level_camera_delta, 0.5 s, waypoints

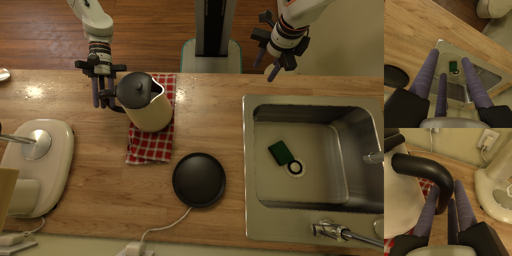R -311 563 255, 4 34 -94, -47 -82 -31, 37. L 208 520 344, 0 100 0, 80 0 60, 55. Camera 1601, -4 96 29, 100 5 0

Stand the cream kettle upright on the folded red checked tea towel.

R501501500501501498527 L500500500500500500500
